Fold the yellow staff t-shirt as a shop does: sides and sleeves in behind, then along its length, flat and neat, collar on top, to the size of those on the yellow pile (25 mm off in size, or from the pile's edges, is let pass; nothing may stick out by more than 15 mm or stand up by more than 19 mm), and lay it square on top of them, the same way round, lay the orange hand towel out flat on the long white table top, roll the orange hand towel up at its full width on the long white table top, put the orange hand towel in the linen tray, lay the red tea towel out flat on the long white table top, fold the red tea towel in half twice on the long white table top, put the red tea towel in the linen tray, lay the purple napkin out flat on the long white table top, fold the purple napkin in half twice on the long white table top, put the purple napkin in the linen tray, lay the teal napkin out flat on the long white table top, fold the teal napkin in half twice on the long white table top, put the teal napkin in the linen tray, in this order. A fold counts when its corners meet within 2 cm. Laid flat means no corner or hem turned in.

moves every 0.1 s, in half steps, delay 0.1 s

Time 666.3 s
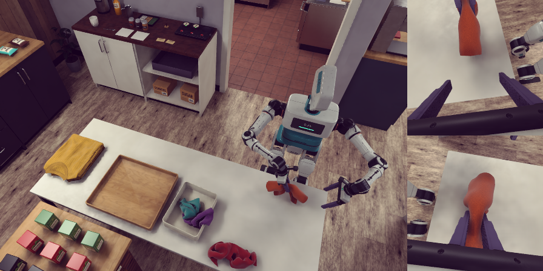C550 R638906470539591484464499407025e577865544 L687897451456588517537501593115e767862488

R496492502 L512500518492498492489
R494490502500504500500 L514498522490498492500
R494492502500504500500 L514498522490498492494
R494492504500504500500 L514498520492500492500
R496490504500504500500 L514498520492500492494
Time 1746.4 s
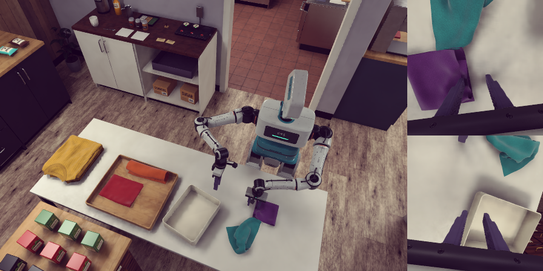C550 R522891467491597476464474410038e498839550 L581929454500600500407500537051e657854455

hold
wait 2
L500488500
L502472500e502480494
L502466498e502476492
L502468498
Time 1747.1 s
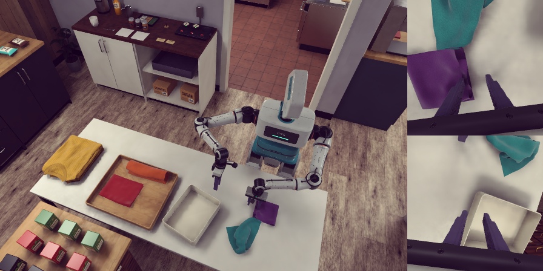C550 R521891467491597476464474410038e498839550 L582925454500600499407500537051e657850454

L500480500
hold
hold
hold
R510504500502510490500 L506496500500500500503
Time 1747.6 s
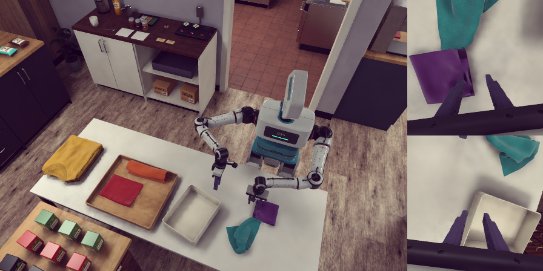C550 R521891467491597476464474410038e498839550 L582922454500600500407500537051e658849454

R520508500504522482503 L510490498500500500497
R524510500506528478500 L512488496
R524510502506526478500 L512488496500500500495
R524510502504526478500 L510488498500500500505
R524508500504526478495 L510488498
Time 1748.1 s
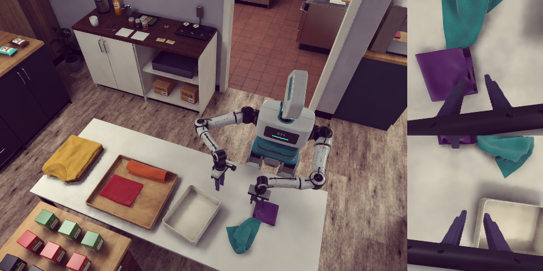C550 R528893467505598480441487421041e498841549 L584919453500600499407500537046e661848452

R522508498506528478500 L512490498
R524508498506526478493 L512490498
R524506500506526478500 L512490498
R524506500504526478500 L512488496500500500496
R524508500504526478500e498502508 L510488496
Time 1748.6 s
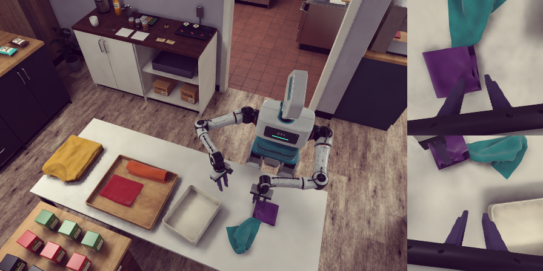C550 R535895467521596482421505438034e498844549 L588916452500600499407500537046e664847451

R524508498506526478500 L510488498500500500495
R524506498506526478500 L510490498500500500505
R524506498504526478503 L512490496
R524508498504526478500 L512488498
R524508498506526478500 L512488498500500498497
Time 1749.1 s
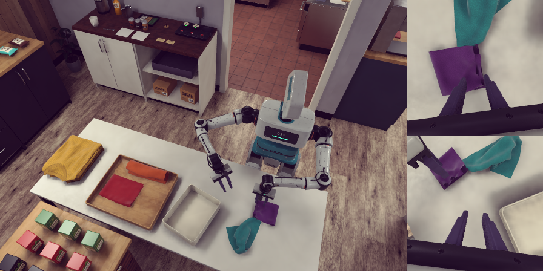C550 R541897466535591479412525460034e498846552 L591912452500600499407500537041e667845450

R522506498506526478500 L510490498500500498507
R524506496504528478495 L512490498
R530516492504528478500 L522492496502504500500
R538526487506526476500 L530492492502508500505
R540530483506526476505 L534494491500510500500
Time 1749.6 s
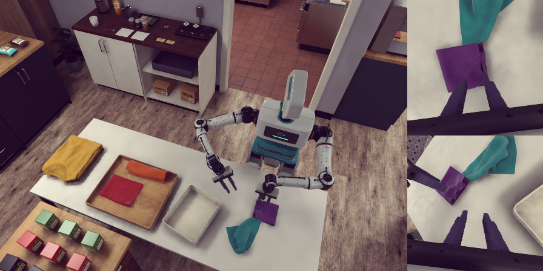C550 R549901464548583472412546485033e498850555 L596910450500600500408500540038e672844449

R540528481506528478500 L534494491500510500500
R542526483506528478500 L536494493500510500500
R542528481504528476500 L536494493500510500506e534488495
R540530481504528476500e504518506 L536494491500510498500
R538530483504528478503 L536492491500510498500
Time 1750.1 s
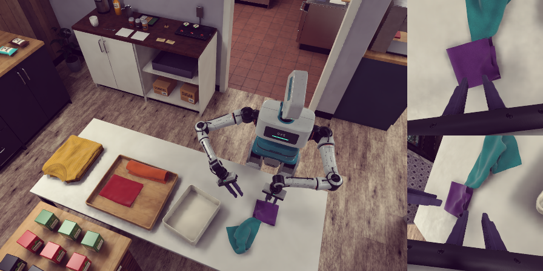C550 R561909459557573462424564511032e499856556 L606908448500600499413500548034e682842448

R538528481504528478500 L536494491500510500500
R538528481506528476500 L536496491500510500500
R538526481506528476500 L534494491502508500500
R538528483504528478497 L534492491502508500503
R538528483504528478500 L536494491500510500500
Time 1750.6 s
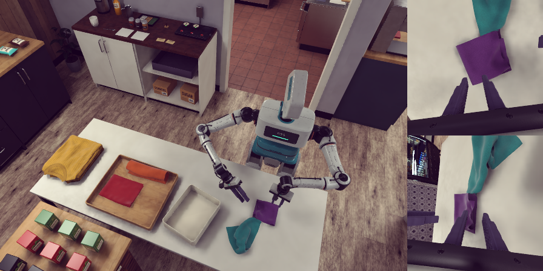C550 R571916453560562449446578532035e501862556 L615906446500600500417500556034e692841448

R534526483506526478500 L532494491500510498500
R522516490504516486506 L520496496500506498500
L506498498500502500503
L500500500500500500494
hold
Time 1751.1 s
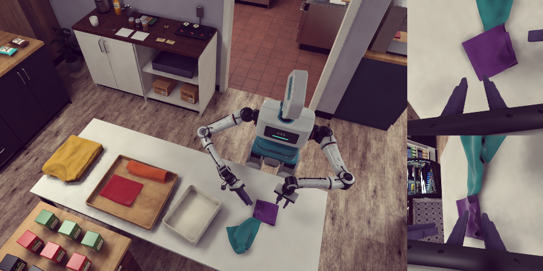C550 R576920451559557444459582540031e503866555 L620905445500600500420500560037e696841448

hold
hold
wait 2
R506502500494492494505
R514504500490484488500
R516504500488482484500
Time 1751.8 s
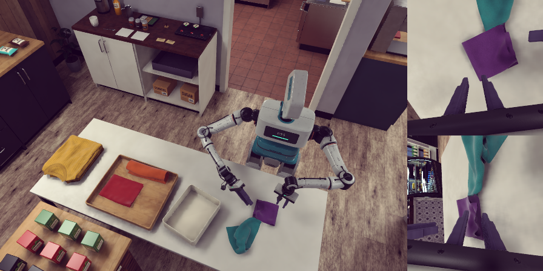C550 R577920451563554445459584536031e504869556 L620906445500600500420500560031e696841448

R516502500488482484509
R516502500488482484500
R516502498488484484500
R518504496492490490500
R518506494
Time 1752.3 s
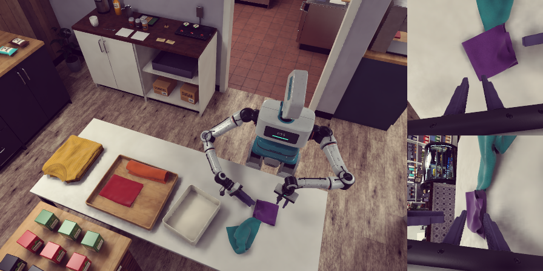C550 R581921451578538451468593520040e510879555 L620906445500600500420500560031e696841448

R518506492
R516508494
R510504496
hold
hold
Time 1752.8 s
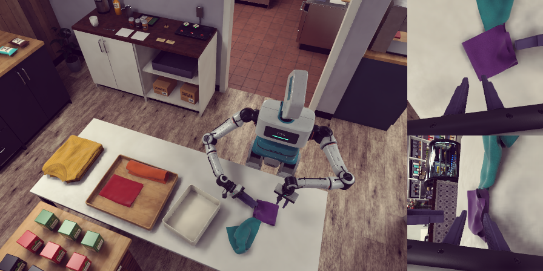C550 R585922449579537451468593519040e512881553 L620906445500600500420500560031e696841448

hold
R504502498
R508504494
R510502494
R510500494
R510500496e498496490
